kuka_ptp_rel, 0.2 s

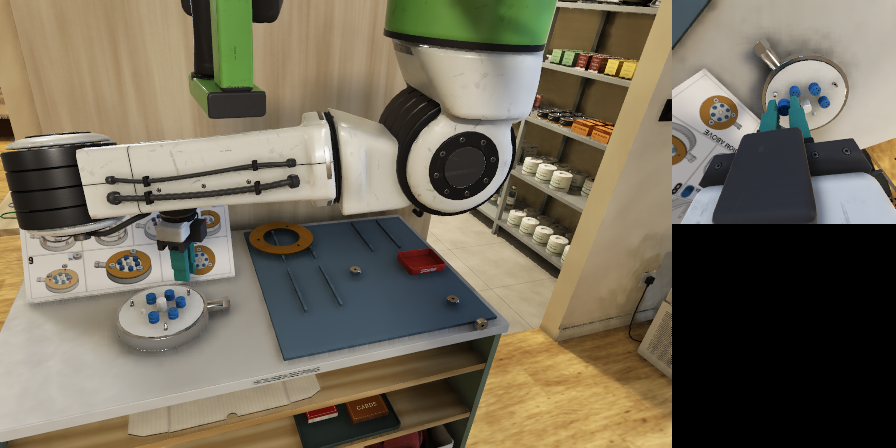R joints -74 83 106 90 -83 -74 102, 757 216 956, 0 0 -100, -87 50 0, 18. Torso joints 533. Base. Camera -5 287 1463, 78 -41 -47, -43 -90 7

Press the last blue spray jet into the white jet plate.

PTP_REL {A1 -3.03, A2 -0.77, A3 0.02, A4 -4.55, A5 -0.78, A6 0.72, A7 8.20}
GRIP(8.6)
